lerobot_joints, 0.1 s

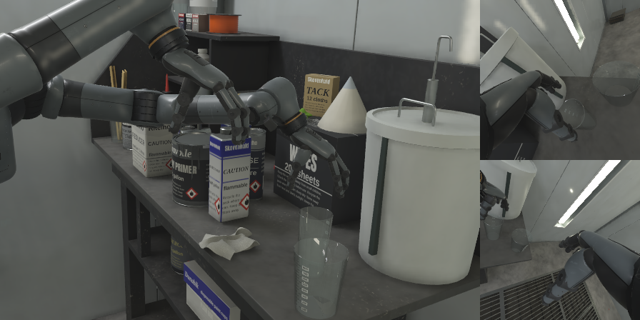R joints 96 37 -52 78 -116 96 -126, 595 38 401, 0 0 -100, 100 0 0, 96, tips 17 -13 122, 29 106 123, 6 107 125, -18 107 121. L joints 59 54 -43 74 56 -68 30, 750 331 217, -1 1 -100, -100 -5 1, 96, tips 17 9 123, 29 -103 124, 6 -104 125, -18 -106 121. Torso joints 826. Camera 857 -715 598, -25 92 -30, 96 27 3
{"right_j1.pos": 95.6, "right_j2.pos": 37.1, "right_j3.pos": -51.7, "right_j4.pos": 77.6, "right_j5.pos": -116.5, "right_j6.pos": 95.7, "right_j7.pos": -125.6, "right_grip.pos": 100, "right_thumb_x.pos": 16.8, "right_thumb_y.pos": -12.7, "right_thumb_z.pos": 121.9, "right_index_x.pos": 29.1, "right_index_y.pos": 105.9, "right_index_z.pos": 123.5, "right_middle_x.pos": 5.6, "right_middle_y.pos": 107.0, "right_middle_z.pos": 124.6, "right_ring_x.pos": -18.0, "right_ring_y.pos": 106.8, "right_ring_z.pos": 121.1, "left_j1.pos": 59.1, "left_j2.pos": 54.5, "left_j3.pos": -42.9, "left_j4.pos": 73.5, "left_j5.pos": 56.5, "left_j6.pos": -67.7, "left_j7.pos": 29.5, "left_grip.pos": 100, "left_thumb_x.pos": 17.1, "left_thumb_y.pos": 8.7, "left_thumb_z.pos": 122.8, "left_index_x.pos": 28.8, "left_index_y.pos": -103.4, "left_index_z.pos": 124.3, "left_middle_x.pos": 5.6, "left_middle_y.pos": -104.0, "left_middle_z.pos": 124.8, "left_ring_x.pos": -17.9, "left_ring_y.pos": -105.9, "left_ring_z.pos": 120.9, "t1.pos": 826.0}

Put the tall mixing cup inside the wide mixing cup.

{"right_j1.pos": 95.6, "right_j2.pos": 37.1, "right_j3.pos": -51.7, "right_j4.pos": 77.6, "right_j5.pos": -116.5, "right_j6.pos": 95.7, "right_j7.pos": -125.7, "right_grip.pos": 100, "right_thumb_x.pos": 16.8, "right_thumb_y.pos": -12.7, "right_thumb_z.pos": 121.9, "right_index_x.pos": 29.1, "right_index_y.pos": 105.9, "right_index_z.pos": 123.5, "right_middle_x.pos": 5.6, "right_middle_y.pos": 107.0, "right_middle_z.pos": 124.6, "right_ring_x.pos": -18.0, "right_ring_y.pos": 106.8, "right_ring_z.pos": 121.1, "left_j1.pos": 58.8, "left_j2.pos": 53.8, "left_j3.pos": -43.2, "left_j4.pos": 72.0, "left_j5.pos": 56.2, "left_j6.pos": -66.4, "left_j7.pos": 28.8, "left_grip.pos": 100, "left_thumb_x.pos": 17.2, "left_thumb_y.pos": 12.3, "left_thumb_z.pos": 122.1, "left_index_x.pos": 28.8, "left_index_y.pos": -105.2, "left_index_z.pos": 123.4, "left_middle_x.pos": 5.6, "left_middle_y.pos": -105.9, "left_middle_z.pos": 124.3, "left_ring_x.pos": -18.2, "left_ring_y.pos": -106.2, "left_ring_z.pos": 121.3, "t1.pos": 826.0}
